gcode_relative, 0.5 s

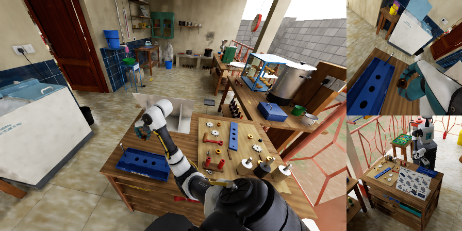R 496 -221 959, -1 1 -100, 88 48 -1, 25, tips 15 26 125, 24 66 125, 6 67 125, -10 43 56, -22 42 51. Base. Head -40 36. Camera 86 -60 1432, 59 -52 -62, -64 -76 3

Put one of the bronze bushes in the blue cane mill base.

G91 G1 X-28.1 Y2.4 Z-18.4 A0.1 B0.1 C6.2 S9.5
M100 (base) 0.2 0.3 0.0
